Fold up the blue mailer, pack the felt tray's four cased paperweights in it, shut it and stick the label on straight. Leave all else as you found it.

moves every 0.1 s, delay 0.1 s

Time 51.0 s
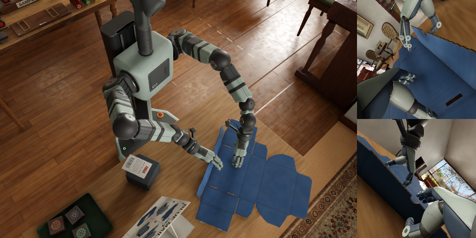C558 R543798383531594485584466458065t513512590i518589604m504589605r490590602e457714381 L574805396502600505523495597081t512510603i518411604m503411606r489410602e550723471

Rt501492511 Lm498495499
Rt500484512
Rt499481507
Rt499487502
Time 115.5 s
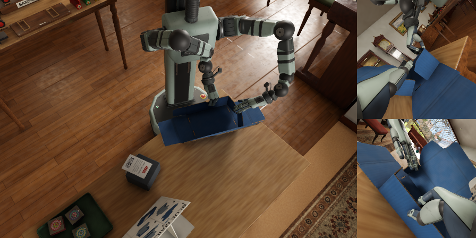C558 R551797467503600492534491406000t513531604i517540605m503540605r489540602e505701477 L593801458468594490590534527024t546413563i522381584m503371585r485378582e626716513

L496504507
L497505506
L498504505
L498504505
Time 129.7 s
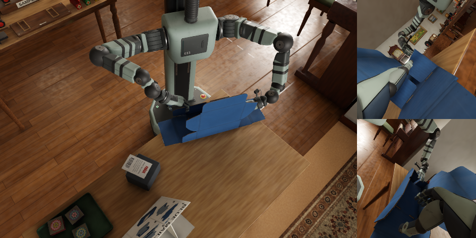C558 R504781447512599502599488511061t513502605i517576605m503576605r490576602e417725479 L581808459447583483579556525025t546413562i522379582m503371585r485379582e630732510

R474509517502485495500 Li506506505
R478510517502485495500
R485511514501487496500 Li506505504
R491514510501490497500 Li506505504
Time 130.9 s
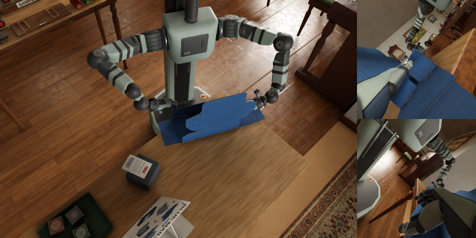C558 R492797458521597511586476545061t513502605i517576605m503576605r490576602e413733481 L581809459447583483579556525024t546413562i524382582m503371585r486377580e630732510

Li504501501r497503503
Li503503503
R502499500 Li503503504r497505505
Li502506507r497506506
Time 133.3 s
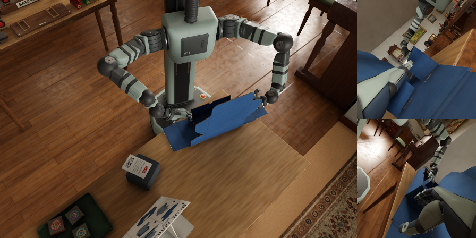C558 R511799442517598505594483530060t513502605i517576605m503574605r489576602e428730467 L581809459447583483579556525025t547413562i526380582m503371585r483380582e630732510

R518500509m501504500 Lt502501501r501501502
R515500512r501500500 Lt501500501i498499499r501500501
R512499513r501499500 Lt499500501i497497498r501501501
R508499513 Li497497497r501501502
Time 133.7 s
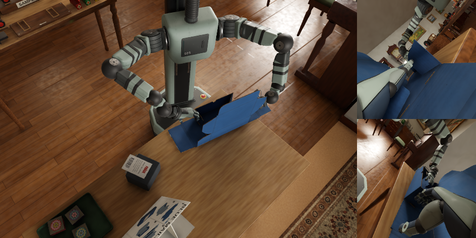C558 R519799444516598506594483530061t513502605i517576605m504576605r489578602e432730465 L581810459448584484580555525023t548413563i526384585m503371585r485381584e630732510

R505500512r500499500 Lt499500500i498497497
R503500511 Lr500500501
R501500508m499502500 Lt499500500r500497497
hold
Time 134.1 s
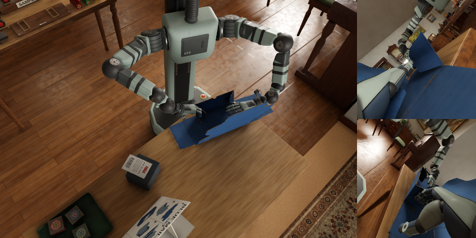C558 R522799449516598505594483530062t513502605i517576605m504577605r490577602e433729465 L581810459448584484580555525025t547413563i523380581m503371585r486381585e630732510

Lt499499500
R500500501m500501500 Lt500500499
Lt500499499
R497500494500501500500
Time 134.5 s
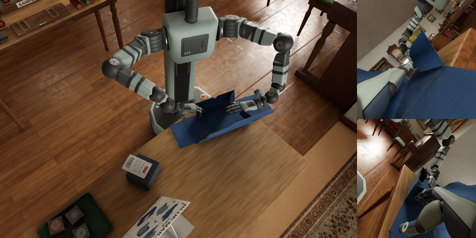C558 R522799450517598505594483530062t513502605i517576605m503578605r489577602e432729465 L581810459448584484580555525025t546413563i522379581m503371585r486378582e630732510

R490500482500503500500m500500499
R482499475500504500500
R476499477500505500500e489505506 Lt501501500
R472499481499507500500m500499501 Lt501501501
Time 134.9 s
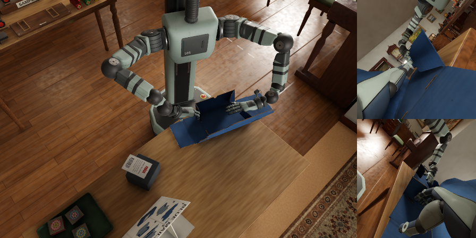C558 R518799443517598505595482527062t513502605i517576605m503577605r489577602e431730465 L581810459448584484580555525024t546412562i522379581m503371585r486378582e630732510

R469499483499507500500m500499501
R469499480500508500500 Lr499500500
R470500475500508500500
R475500469500509500500
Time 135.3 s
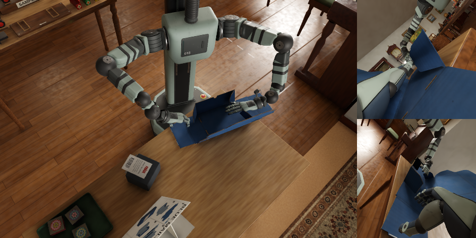C558 R505799434518598503597482516061t513502605i517576605m503577605r489577602e424731470 L581810459448584484580555525025t546413563i522379581m503371585r485378582e630732510

R481500466500509501500
R493500464500508500500 Lr501500500
R506500463500506498500
R513500467500504498500
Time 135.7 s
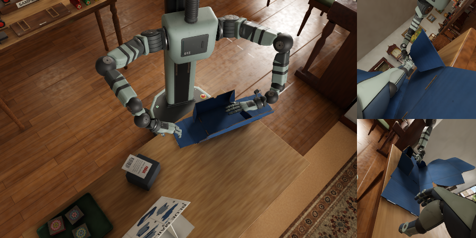C558 R497799419518598501598482504061t513502605i517576605m503576605r489577602e425732469 L581810459448584484580555525025t547413563i522379581m503371585r485378582e630732510

R514500476499502498500
R515499488
R518499499500501499500 Lr499500500
R516499504
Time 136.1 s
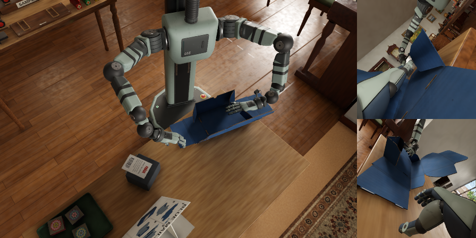C558 R503799408521598500598479500061t513502605i517576605m503576605r489577602e434733463 L581810459448584484580555525025t547413563i522379581m503371585r486378582e630732510

hold
hold
R500499501
hold
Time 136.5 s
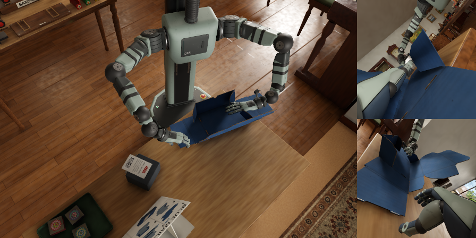C558 R507799409521598500598479499061t513502605i517576605m503576605r489577602e435733462 L581810459448584484580555525025t547413563i522379581m503371585r485378582e630732510

L500499501501500497500r501500500
L502497501502499492500
L502495501504499489500
L502495502504499488500
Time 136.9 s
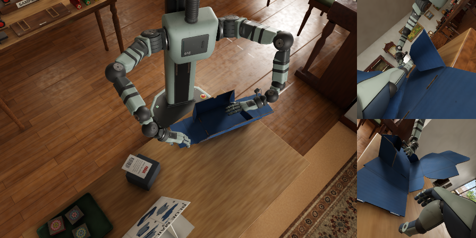C558 R507799409521598500598479499061t513502605i517576605m503576605r489577602e435733462 L582810459454588485584548527025t547413563i522379581m503371585r486378582e629728509

L502495502504499487500
L501495502504499487500
L500495501504499487500
L499494500505499486500t500500499
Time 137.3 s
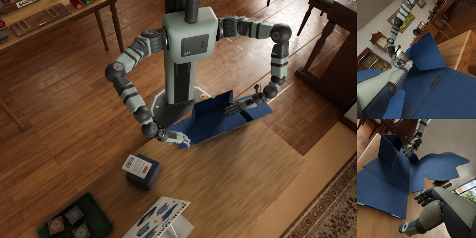C558 R507799409521598500598479499061t513502605i517576605m503576605r489577602e435733462 L583808460472596490591530530025t547413563i522379581m503371585r486378582e622716508

L498494500505499486500
L497495500505499486500
L497495500505499486500t501500500
L498494500505499486500
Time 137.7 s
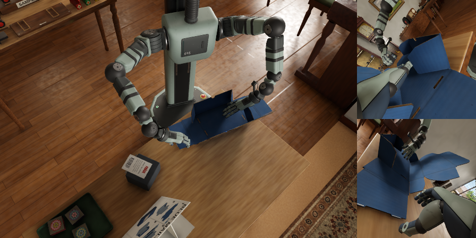C558 R507799409521598500598479499061t513502605i517576605m503576605r489577602e435733462 L583806460493600497594508533025t546413562i522379581m503371585r486378582e611705506

L497494500505498486500
L496494499505498486500
L495495498505499486500
L495496498505499487500
